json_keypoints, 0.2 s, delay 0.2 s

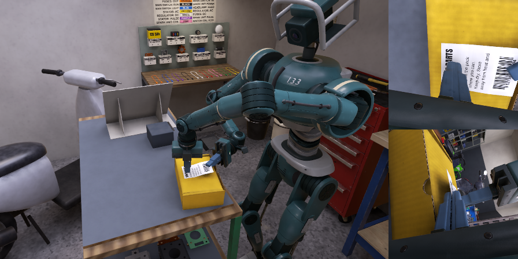R 377 -29 948, 86 50 -11, 14 -3 99, 0. L 466 -35 947, -3 -9 -100, -94 34 0, 0. Base. Camera 733 771 1596, -30 -82 -49, -94 34 1
{"right": {"points": [273.8, -88.6, 960.4, 375.6, -28.4, 937.8, 378.4, -29.0, 957.8]}, "left": {"points": [469.3, -25.1, 1066.3, 456.3, -31.9, 946.8, 475.1, -38.7, 946.8]}, "base": [0.0, 0.0, 0.000]}

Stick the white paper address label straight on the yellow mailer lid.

{"right": {"points": [273.8, -88.9, 960.2, 375.6, -28.7, 937.4, 378.4, -29.3, 957.7]}, "left": {"points": [469.4, -25.2, 1062.3, 456.4, -32.0, 942.8, 475.2, -38.8, 942.8]}, "base": [0.0, -0.2, 0.000]}
